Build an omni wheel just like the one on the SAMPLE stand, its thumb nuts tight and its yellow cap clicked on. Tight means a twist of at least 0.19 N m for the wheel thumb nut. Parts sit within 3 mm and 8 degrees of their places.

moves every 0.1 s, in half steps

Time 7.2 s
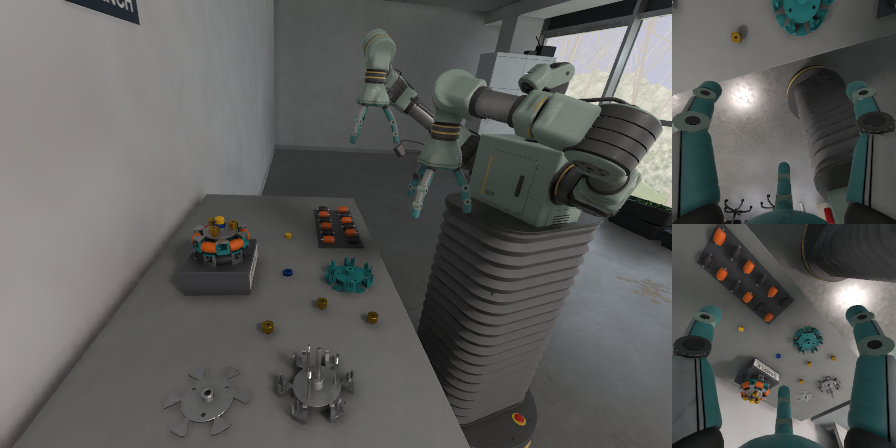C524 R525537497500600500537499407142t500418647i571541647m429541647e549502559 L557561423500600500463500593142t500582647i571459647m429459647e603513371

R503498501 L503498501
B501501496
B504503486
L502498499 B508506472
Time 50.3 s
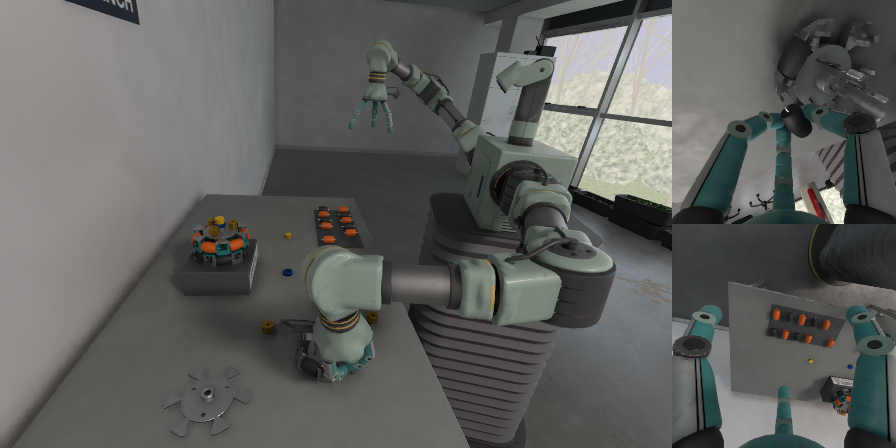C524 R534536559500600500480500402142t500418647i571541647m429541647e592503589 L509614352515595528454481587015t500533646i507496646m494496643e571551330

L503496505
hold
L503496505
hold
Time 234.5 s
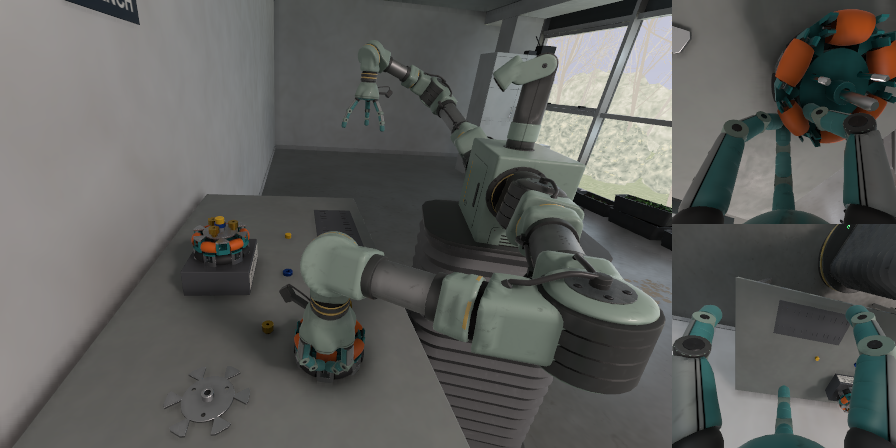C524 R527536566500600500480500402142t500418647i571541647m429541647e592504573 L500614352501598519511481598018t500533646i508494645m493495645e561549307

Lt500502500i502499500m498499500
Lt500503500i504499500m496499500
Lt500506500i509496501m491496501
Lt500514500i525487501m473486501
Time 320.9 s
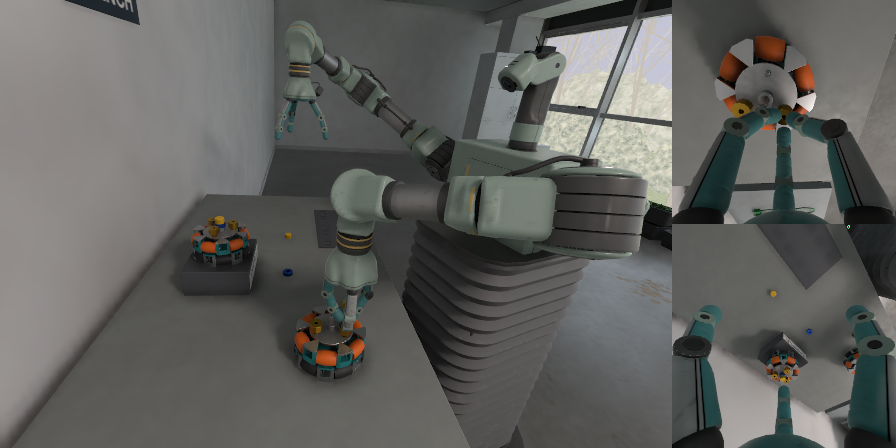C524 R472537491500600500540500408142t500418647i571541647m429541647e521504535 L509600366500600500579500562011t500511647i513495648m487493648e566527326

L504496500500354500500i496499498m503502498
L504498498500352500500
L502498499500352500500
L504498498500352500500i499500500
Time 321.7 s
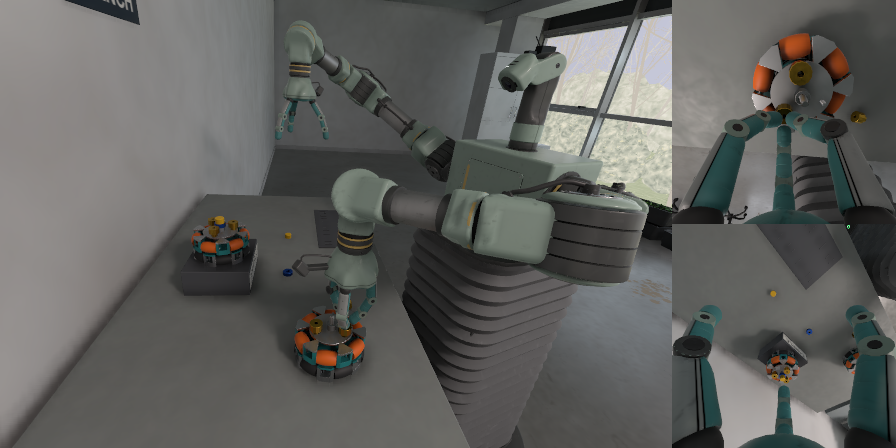C524 R472537491500600500540500408142t500418647i571541647m429541647e521504535 L509600366500600500424500565007t500511647i510495647m490494646e566533325

L502498499500352500500
L502498499500350500500
L504498498500350500500
L504498498500350500500
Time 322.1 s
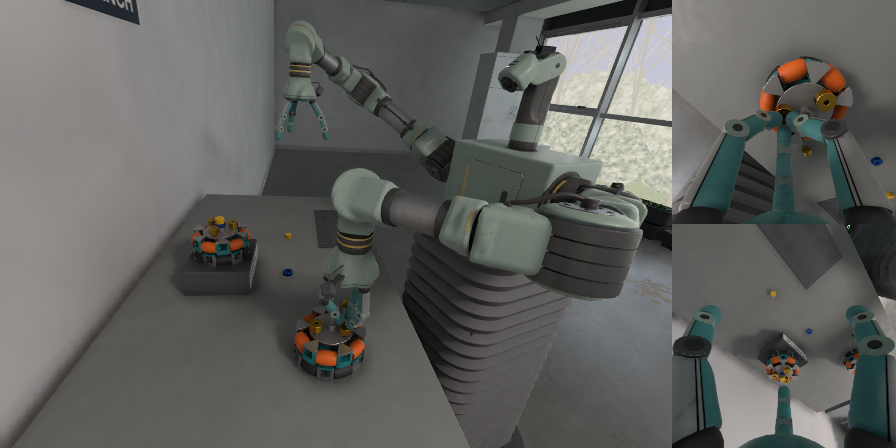C524 R472537491500600500540500408142t500418647i571541647m429541647e521504535 L509600366500600500402500483007t500511647i510495647m490494646e566536324

L504498498500352500500
L502498499500352500500
L503498501500350500500e496536500
L503498501500350500500
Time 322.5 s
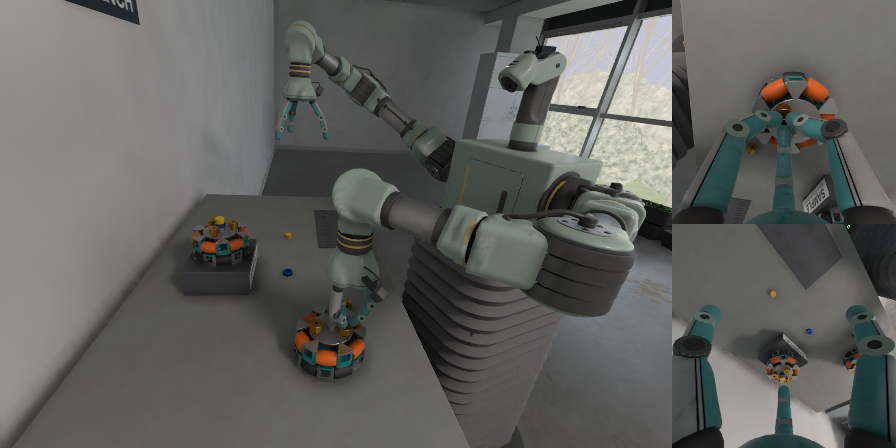C524 R472537491500600500540500408142t500418647i571541647m429541647e521504535 L509600366500600500451500413007t500511647i510495647m490494646e566541324

L504498500500350500500
L504498498500352500500
L504498498500352500500
L502498499502352499500
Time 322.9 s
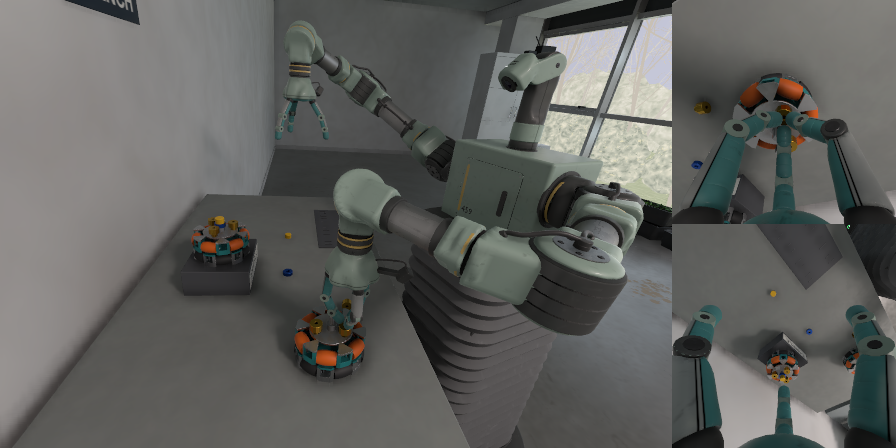C524 R472537491500600500540500408142t500418647i571541647m429541647e521504535 L509600366500600500526500403007t500511647i510495647m490494646e565547323

L503498501502350499500
L504502500502350499500
L504504500500358500500
L504510498500400500500
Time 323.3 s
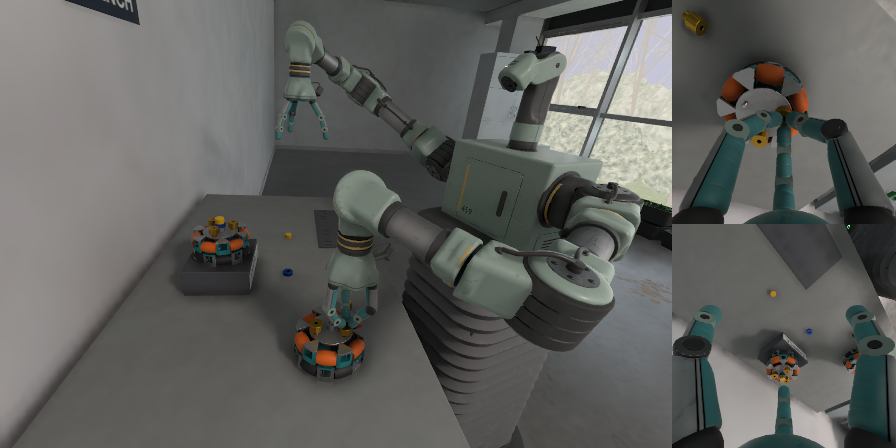C524 R472537491500600500540500408142t500418647i571541647m429541647e521504535 L509600366500600501591500459007t500511647i510495647m490494646e565553324

L502512499500456500500
L502510499500534500500
L504506498500594500500
L504506498500634500500
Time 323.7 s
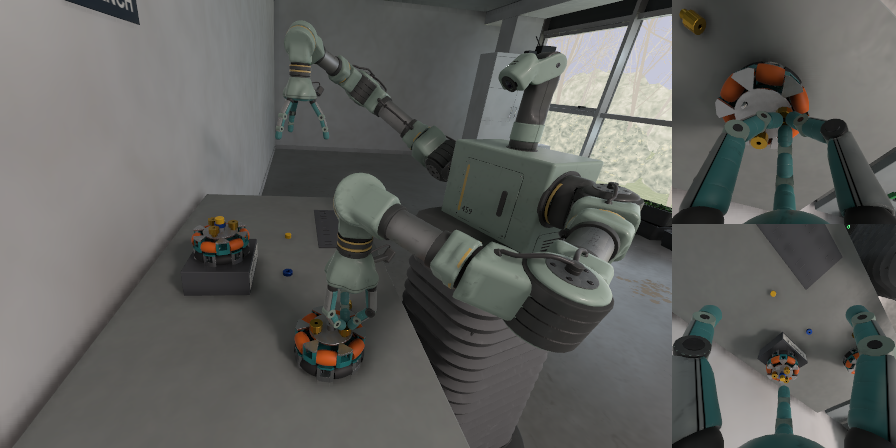C524 R472536492500600500540500408142t500418647i571541647m429541647e521504535 L509601366500600501587501450006t500511647i508494646m490496646e565554324

L504506498500648500500m501498501
L504506498500652500500i502500501e498478501
L504506498498652501500
L504506498498652501500
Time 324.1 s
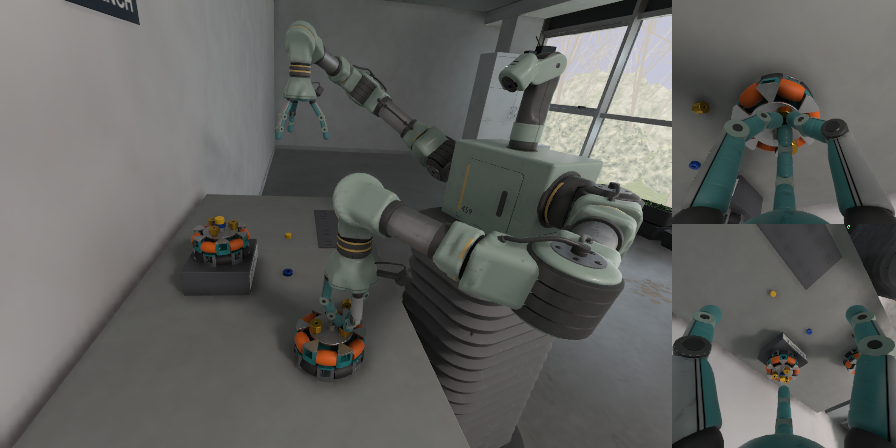C524 R472537492500600500540500408142t500418647i571541647m429541647e521504535 L509601366500600500517500401005t500512647i509495646m491496646e565549323

L504506498500652500500m500497502
L504506498500652500500i502499502m500496502
L504506498500652500500
L506506499500652500500
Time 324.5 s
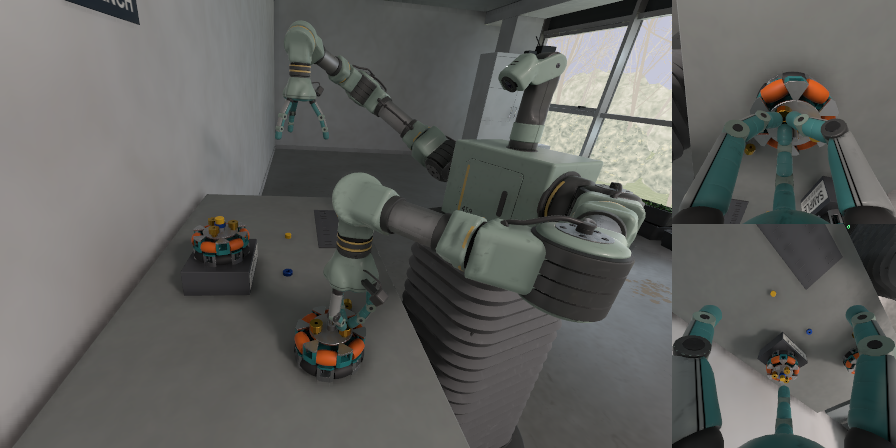C524 R472537492500600500540500408142t500418647i571541647m429541647e521504535 L509601366500600500434500425005t500512647i509494646m491496647e566543323

L506506499500652500500i502500501m499495501
L504508500500652500500i503500501
L504508498500652500500
L504506498500652500500m498495501
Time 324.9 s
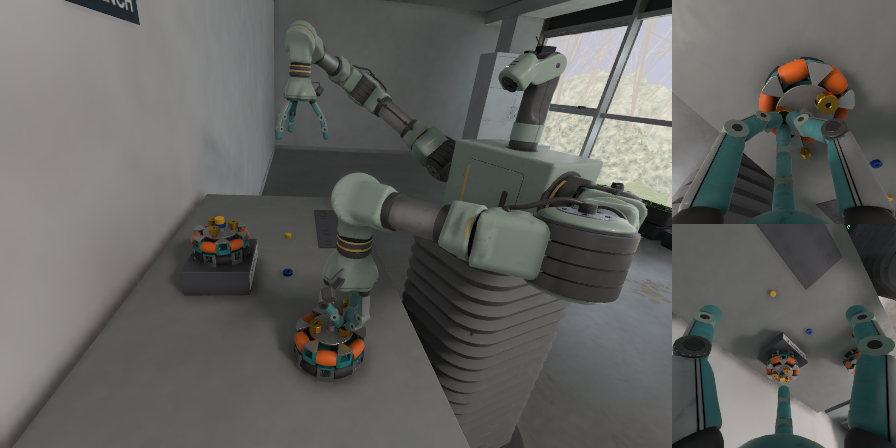C524 R472537491500600500540500408142t500418647i571541647m429541647e521504535 L509601366500600500400500503006t500512647i509494646m492495646e566538324

L504506498500652500500t500499500
L504506498500652500500m497496502
L504506498500652500500i503500502
L504506498501652502500
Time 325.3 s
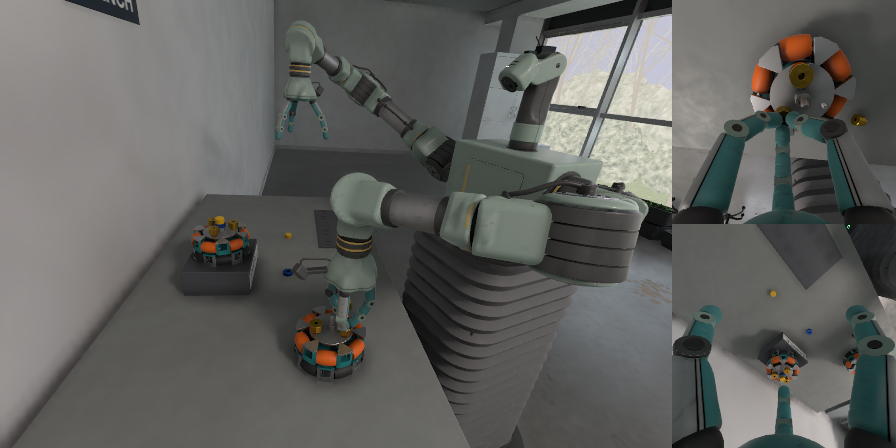C524 R472537492500600500540500408142t500418647i571541647m429541647e521504535 L509601366500600500439500579006t500511647i509494646m491493646e566533325

L504506498501652502500m497498502
L504506498500652500500i504500502
L504506498500652500500m496498502
L504506500500652500500m496498502
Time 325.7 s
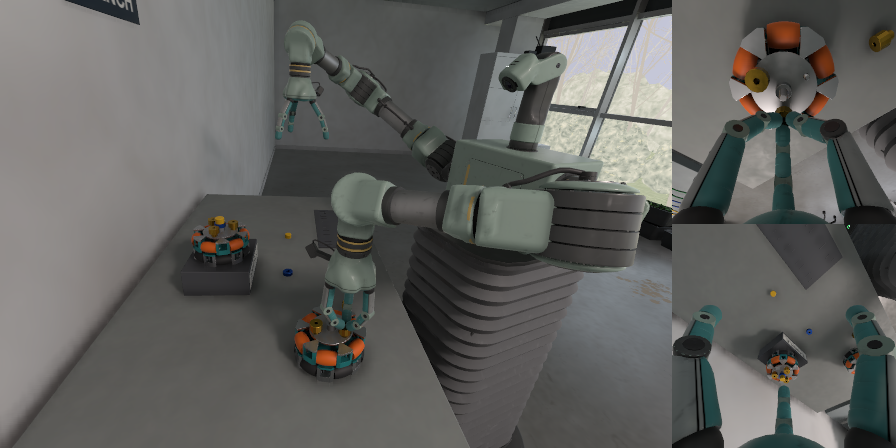C524 R472537492500600500540500408142t500418647i571541647m429541647e521504535 L509601366500600500523500597006t500511647i509494646m491493646e566530326

L504506500500652500500
L504506500500654500500i505501502m496499502
L504506498500646500500
L504506498500604500500
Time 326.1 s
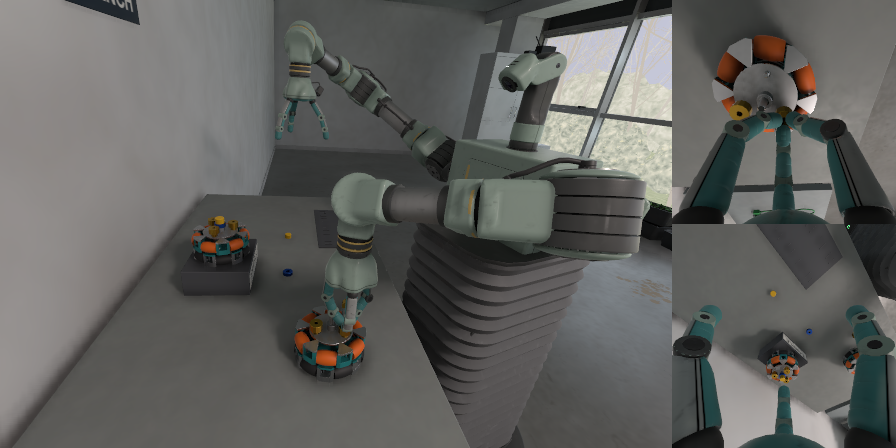C524 R472537491500600500540500408142t500418647i571541647m429541647e521504535 L509601366499600500589500545006t500511647i509494646m491494646e566527327

Li506501502m496499502
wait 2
Lt500499499
Lm495498503
L504496500
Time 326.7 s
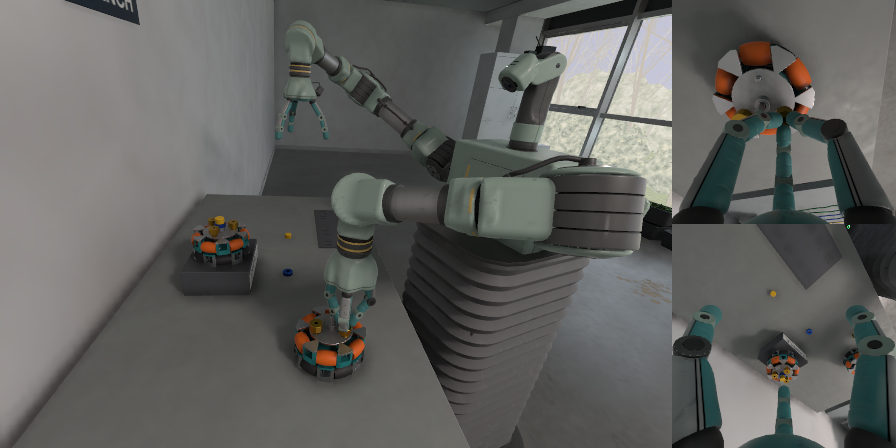C524 R472537492500600500540500408142t500418647i571541647m429541647e521504535 L509601366499600500594501533006t500512647i509494646m491494646e566527327

L506488499501494497500i507501502
L506488499502454499500i506500502
L504490498500406500500i500499500
L504494498500368500500i496499499m502501499
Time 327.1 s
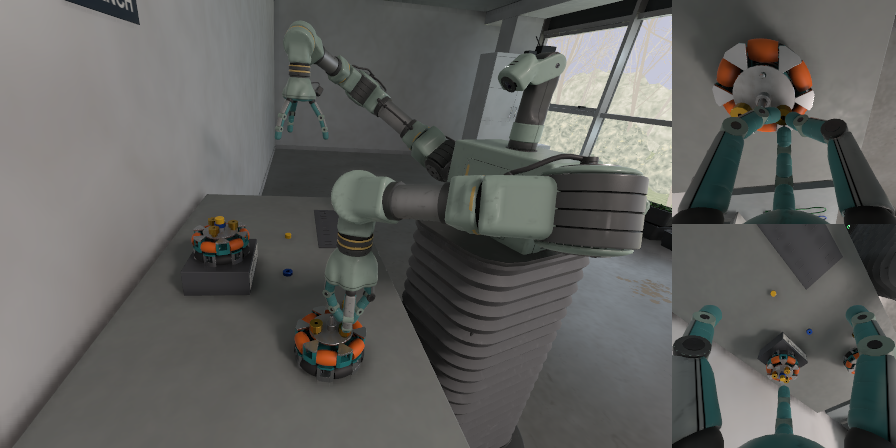C524 R472537491500600500540500408142t500418647i571541647m429541647e521504535 L509600366500600501585500553012t500511646i515495648m486492649e566526326

L504496498500354500500m504502498
L504498498500352500500i496500499
L502498499500352500500e496526495
L503498501500352500500
